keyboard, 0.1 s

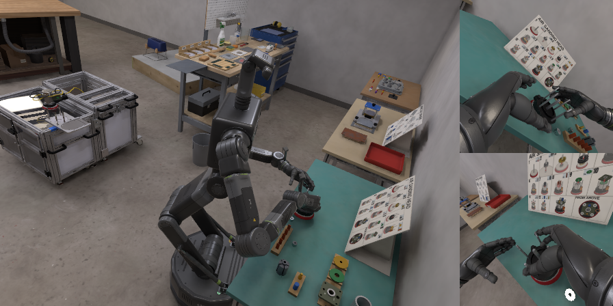R 508 919 1047, 10 59 80, 98 6 -17, 76, tips 17 4 127, 28 104 125, -5 87 131, -14 107 121, -28 104 102. L 509 936 1158, -2 9 -100, -100 0 2, 96, tips 15 12 123, 21 -106 124, 4 -106 125, -13 -107 122, -28 -104 102. Base. Camera 1840, 8 56 82, 99 -14 0

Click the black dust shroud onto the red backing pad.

R> x1 thumb 1 -1 0 index 0 3 0 middle 0 2 0 ring 0 -1 -1
